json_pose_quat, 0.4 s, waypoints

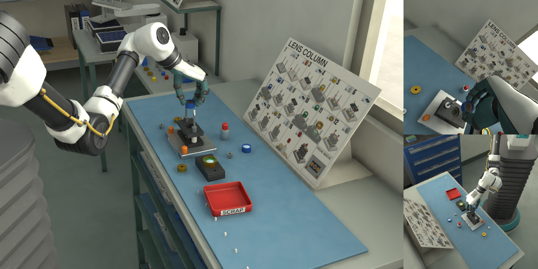R 565 -319 1025, 0 0 -100, 64 -77 0, 21, tips 15 28 124, 21 64 125, 4 65 126, -12 58 122, -27 60 109. Base. Camera -526 -709 1593, 82 27 -51, 31 -95 1
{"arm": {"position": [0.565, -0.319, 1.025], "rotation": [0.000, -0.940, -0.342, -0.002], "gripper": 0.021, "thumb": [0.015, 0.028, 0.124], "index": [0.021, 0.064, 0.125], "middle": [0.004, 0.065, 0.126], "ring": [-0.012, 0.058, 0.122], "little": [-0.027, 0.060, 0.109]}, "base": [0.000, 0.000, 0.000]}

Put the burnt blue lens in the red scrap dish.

{"arm": {"position": [0.564, -0.318, 1.038], "rotation": [0.001, -0.939, -0.343, 0.000], "gripper": 0.006, "thumb": [0.016, 0.038, 0.121], "index": [0.021, 0.058, 0.124], "middle": [0.005, 0.061, 0.124], "ring": [-0.012, 0.059, 0.122]}}
